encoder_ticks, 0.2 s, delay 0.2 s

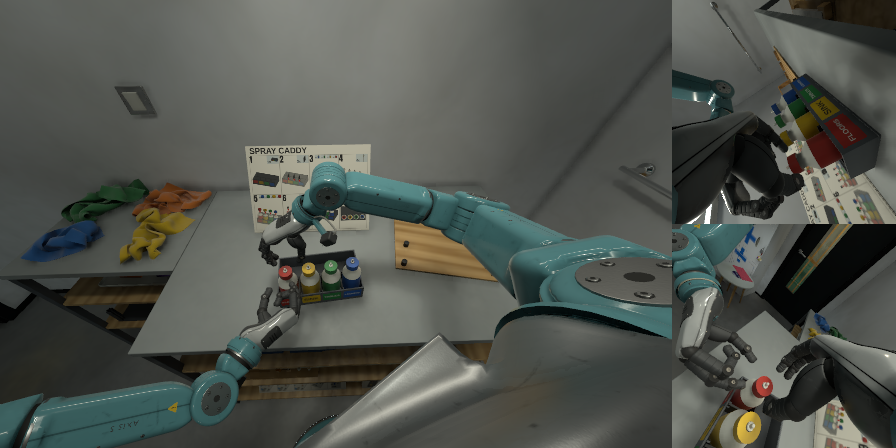R joints 55 43 -56 112 66 -67 -1, 452 -119 178, -1 0 -100, 53 85 -1, 43, tips 15 17 125, 24 76 125, 6 76 125. L joints 71 19 -125 104 -61 -51 50, 417 -79 125, 92 -36 -17, 34 93 -12, 24, tips 15 -20 124, 15 -74 125, 6 -44 74. Torso joints 376. Base. Head -32 45. Camera 115 -43 615, 60 -38 -70, -54 -84 0
2673,2540,1414,3322,2803,1280,2042,43,15,17,125,24,76,125,6,76,125,2853,2263,623,3234,1351,1470,2615,24,15,-20,124,15,-74,125,6,-44,74,376,0,0,2048,1680,2557

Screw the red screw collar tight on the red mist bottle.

2729,2464,1383,3137,3038,1223,1580,43,15,17,125,24,76,126,6,76,125,2819,2258,627,3194,1283,1503,2559,24,16,-20,124,15,-74,125,6,-44,74,377,0,0,2048,1678,2556
